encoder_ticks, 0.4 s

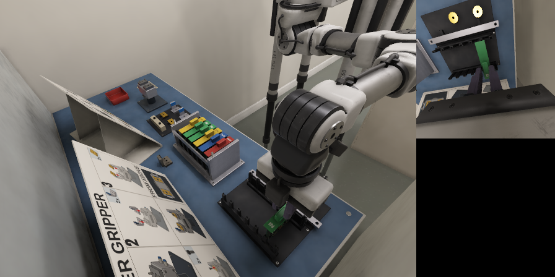R joints -74 99 86 79 -98 -96 -4, 732 332 138, 0 0 -100, 2 100 0, 16. Torso joints 635. Base. Camera 940 424 535, -39 -62 -68, -77 62 -12
1209,3172,3028,2941,933,960,2000,16,635,0,0,2048

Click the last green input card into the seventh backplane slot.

1205,3168,3030,2949,937,964,1996,16,635,0,0,2048
